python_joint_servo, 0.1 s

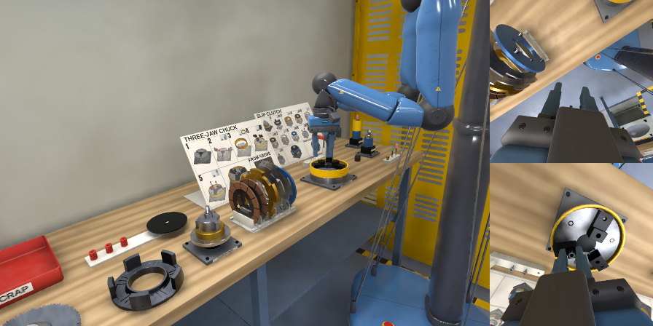R joints -23 -7 102 0 -95 -166, 368 -95 110, 0 0 -100, -15 99 0, 19. L joints 3 -13 127 0 -113 -72, 340 229 218, 1 0 -100, -93 -36 -1, 38. Torso joints 844. Base. Camera 166 1216 533, 40 -86 -33, -91 -40 -7
right.servo_j([-0.400, -0.124, 1.777, -0.004, -1.653, -2.894])
right.gripper.move(0.019)
left.servo_j([0.050, -0.230, 2.218, 0.000, -1.981, -1.256])
left.gripper.move(0.038)
torso.move(0.844)
base.move(0.000, 0.000, 0.000)

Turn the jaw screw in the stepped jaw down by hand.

right.servo_j([-0.400, -0.123, 1.776, -0.004, -1.652, -2.859])
right.gripper.move(0.000)
